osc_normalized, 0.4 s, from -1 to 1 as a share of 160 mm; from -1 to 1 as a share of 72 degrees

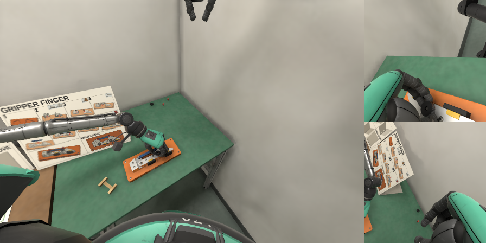R 497 41 532, 0 0 -100, 26 97 0, 8, tips 15 31 125, 15 63 125, 6 43 74, -10 40 66, -21 39 59. L 354 180 51, 0 1 -100, 0 100 1, 19, tips 17 -31 124, 24 -65 125, 6 -65 125, -10 -42 56, -21 -41 52. Base. Camera 92 14 568, 68 12 -73, 17 -99 -1

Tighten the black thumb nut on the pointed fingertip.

[0.000, 0.000, 0.000, 0.000, 0.000, 0.000, 0.85, 0.000, 0.000, 0.000, 0.000, 0.000, 0.000, 0.000, 0.000, 0.000, 0.000, 0.000, 0.000, 0.000, 0.000, 0.000, 0.005, -0.005, 0.004, 0.000, 0.000, -0.646, 0.92, 0.000, 0.000, 0.000, 0.000, 0.000, 0.000, 0.000, 0.000, 0.000, 0.002, -0.006, 0.000, 0.000, 0.000, 0.000, 0.000, 0.000, 0.000]
